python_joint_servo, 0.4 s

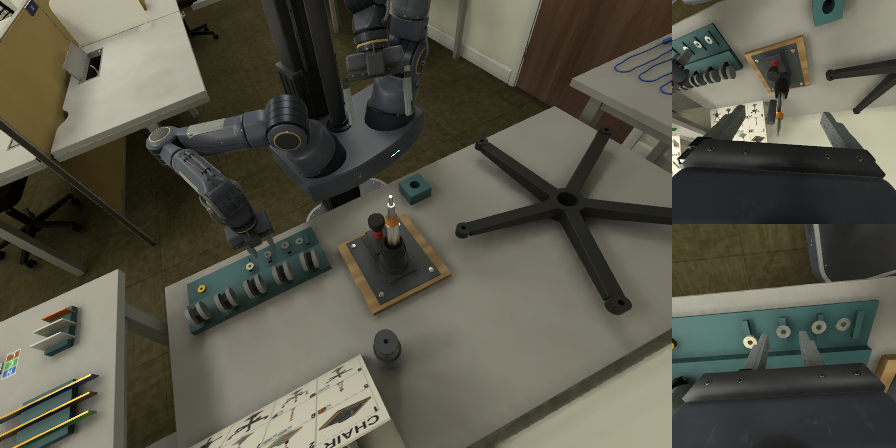R joints 125 74 102 132 -91 91 21, 183 -436 731, 0 0 -100, 20 98 0, 43. L joints -69 7 -3 116 -31 50 46, 281 -70 1014, 44 -29 -85, 55 83 0, 110. Torso joints 405. Base. Camera 737 -421 1426, -56 22 -80, 57 80 -18
right.servo_j([2.176, 1.300, 1.773, 2.309, -1.583, 1.590, 0.362])
right.gripper.move(0.043)
left.servo_j([-1.199, 0.129, -0.052, 2.029, -0.541, 0.880, 0.809])
left.gripper.move(0.110)
torso.move(0.405)
base.move(0.000, 0.000, 0.000)

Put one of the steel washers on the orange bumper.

right.servo_j([2.170, 1.318, 1.727, 2.303, -1.626, 1.570, 0.359])
right.gripper.move(0.051)
left.gripper.move(0.109)
